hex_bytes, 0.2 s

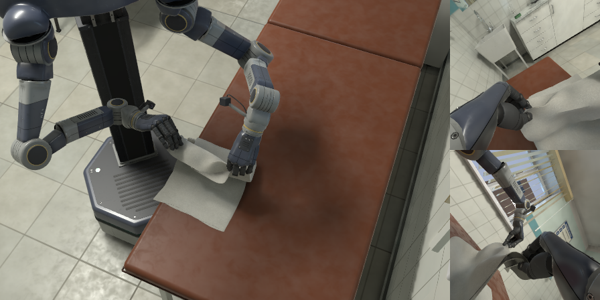R -142 1219 880, 63 43 -65, 53 -85 -5, 0, tips 15 38 125, 21 52 126, 3 47 125, -13 47 122, -28 49 110. L 30 1213 789, -12 99 5, 37 0 93, 0, tips 15 -37 125, 22 -53 126, 3 -51 125, -13 -48 122, -28 -49 110. Camera 2073, 0 82 57, 100 0 0

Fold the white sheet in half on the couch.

9569486E381E86D86BFFF8008008008008008008008008008008008008008008008209AA6B6800800800FFF800800800800800800800800800800800800800800800
